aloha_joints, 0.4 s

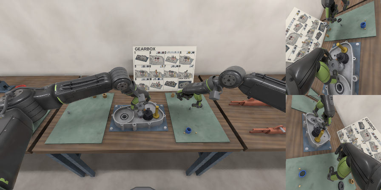R joints 86 62 -86 105 94 -54 -9, 490 -218 118, 0 0 -100, 64 77 0, 30, tips 15 16 107, 16 78 107, 6 43 74, -10 40 66, -21 39 59. L joints 82 28 -82 101 70 -68 24, 484 13 98, -5 11 -99, -65 75 12, 22, tips 17 -21 107, 17 -71 108, 6 -45 64, -10 -43 57, -22 -41 52. Torso joints 332. Base. Head 0 43. Camera 106 -1 538, 73 0 -68, 0 -100 0
[1.423, 0.491, -1.434, 1.761, 1.217, -1.187, 0.419, 0.23, 0.017, -0.021, 0.107, 0.017, -0.071, 0.108, 0.006, -0.045, 0.064, -0.010, -0.043, 0.057, -0.022, -0.041, 0.052, 1.494, 1.089, -1.495, 1.837, 1.636, -0.947, -0.163, 0.31, 0.015, 0.016, 0.107, 0.016, 0.078, 0.107, 0.006, 0.043, 0.074, -0.010, 0.040, 0.066, -0.021, 0.039, 0.059, 0.332, 0.000, 0.000, 0.000, -0.001, 0.751]

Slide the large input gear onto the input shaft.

[1.418, 0.494, -1.436, 1.763, 1.212, -1.184, 0.418, 0.07, 0.016, -0.023, 0.105, 0.018, -0.066, 0.106, 0.006, -0.045, 0.064, -0.011, -0.043, 0.057, -0.021, -0.040, 0.052, 1.494, 1.089, -1.495, 1.838, 1.636, -0.947, -0.162, 0.31, 0.015, 0.016, 0.107, 0.016, 0.078, 0.107, 0.006, 0.043, 0.074, -0.010, 0.040, 0.066, -0.021, 0.039, 0.060, 0.332, 0.000, 0.000, 0.000, 0.001, 0.751]
